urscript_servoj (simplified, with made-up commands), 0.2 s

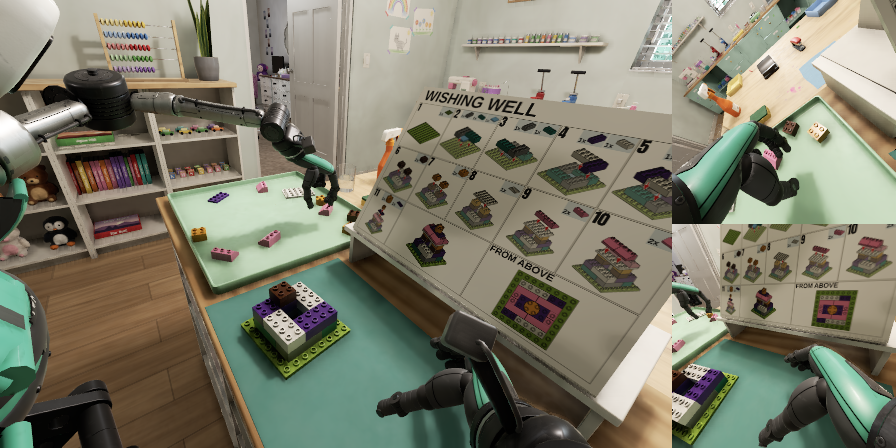R joints 91 107 -86 125 -52 32 -173, 463 -292 63, 0 70 -72, 100 0 -1, 96, tips 15 -12 123, 21 106 124, 4 106 125, -13 107 122, -28 104 102. L joints 125 38 -108 87 77 -56 47, 685 134 77, -1 0 -100, -99 15 1, 38, tips 15 -20 124, 24 -74 126, 6 -73 125, -10 -40 66, -21 -39 60. Torso joints 110. Camera 222 -382 393, 63 62 -48, 72 -70 4
right: servoj([1.5951, 1.8687, -1.4927, 2.1745, -0.9064, 0.5576, -3.0128])
right: rq_move(0)
right: set_thumb([0.015, -0.012, 0.123])
right: set_index([0.021, 0.106, 0.124])
right: set_middle([0.004, 0.106, 0.125])
right: set_ring([-0.013, 0.107, 0.122])
right: set_little([-0.028, 0.104, 0.102])
left: servoj([2.1788, 0.6645, -1.8879, 1.5210, 1.3516, -0.9750, 0.8248])
left: rq_move(154)
left: set_thumb([0.015, -0.020, 0.124])
left: set_index([0.024, -0.074, 0.126])
left: set_middle([0.006, -0.073, 0.125])
left: set_ring([-0.010, -0.040, 0.066])
left: set_little([-0.021, -0.039, 0.060])
set_torso([0.110])

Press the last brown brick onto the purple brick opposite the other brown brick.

right: servoj([1.5963, 1.8679, -1.4900, 2.1732, -0.9060, 0.5594, -3.0112])
left: servoj([2.1536, 0.5569, -1.8976, 1.3507, 1.3435, -0.9744, 0.8681])
left: rq_move(153)
left: set_thumb([0.015, -0.019, 0.124])
